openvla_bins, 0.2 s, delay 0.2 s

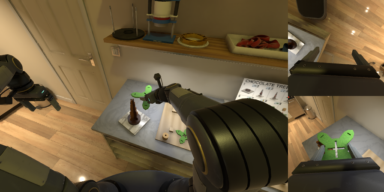R 21 -5 647, -45 2 89, 81 -42 42, 77. L -473 58 534, 0 71 71, -100 2 -2, 110. Base. Camera 1585, 0 -70 -71

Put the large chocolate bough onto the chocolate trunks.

105 131 128 127 117 117 165 128 128 128 128 128 128 255 128 128 128
